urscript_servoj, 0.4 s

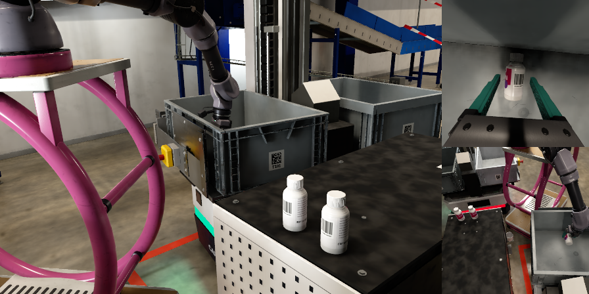R joints -55 92 16 54 -31 54 21, 493 492 612, -17 -11 -98, -55 83 0, 66. Camera 755 -798 1073, -17 93 -31, 98 17 -5
servoj([-0.9633, 1.6052, 0.2866, 0.9436, -0.5408, 0.9407, 0.3698])
rq_move(45)

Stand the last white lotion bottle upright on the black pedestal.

servoj([-0.9716, 1.6623, 0.2851, 0.8782, -0.5387, 0.9404, 0.3592])
